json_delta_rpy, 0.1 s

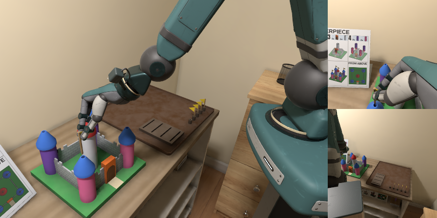R 566 38 231, 32 49 -81, 76 -64 -8, 0, tips 15 38 125, 17 51 125, 6 43 69. Base. Camera 402 454 557, -4 -86 -51, -100 -1 9

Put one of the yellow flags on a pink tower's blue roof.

{"arm": {"position": {"x": -0.3, "y": 0.5, "z": -2.9}, "rotation": {"roll": -0.1, "pitch": -0.4, "yaw": 0.3}}}
